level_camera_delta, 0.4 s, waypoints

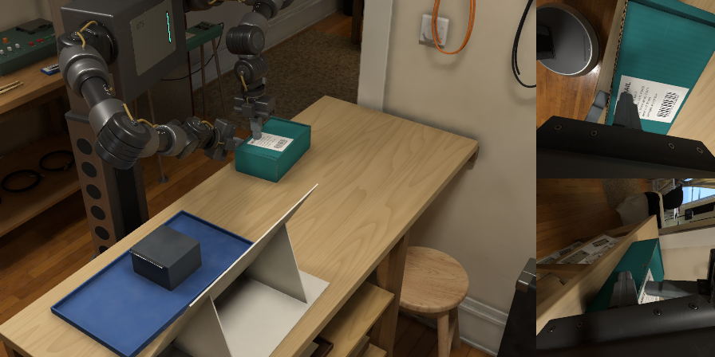R -88 974 1618, 62 50 60, 36 -86 35, 0. L -44 942 1615, 5 100 -3, 87 -6 -48, 0. Base. Camera 1879, -1 56 83, 100 1 0

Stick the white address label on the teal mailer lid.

R501500500500500500501 L492505504501500501500 B500500500
